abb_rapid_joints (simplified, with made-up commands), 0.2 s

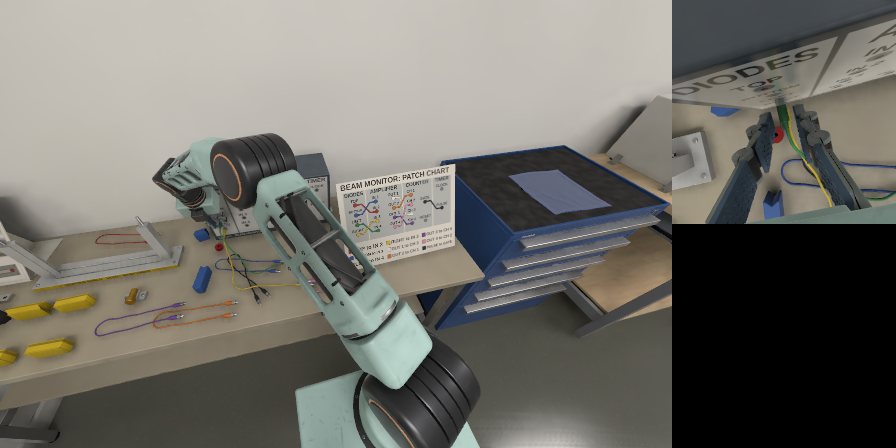R joints -27 56 15 64 -35 47 57, 657 365 117, 37 -1 -93, -3 -100 -1, 26. Torso joints 419. Base. Head -14 46. Camera -1 116 707, 67 -17 -72, -25 -97 0
MoveAbsJ [-27.4,56.4,14.9,63.9,-35.0,47.0,57.0], v10, fine, tool0;
g_MoveTo 25.7;
Set_torso [419.2];
Set_base [0.0,0.0,0.0];
Set_head [-14.2,45.9];

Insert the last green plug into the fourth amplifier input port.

MoveAbsJ [-27.5,51.7,15.8,69.9,-36.0,46.7,60.1], v200, fine, tool0;
g_MoveTo 27.6;
Set_base [0.2,0.0,0.0];
Set_head [-14.2,45.8];
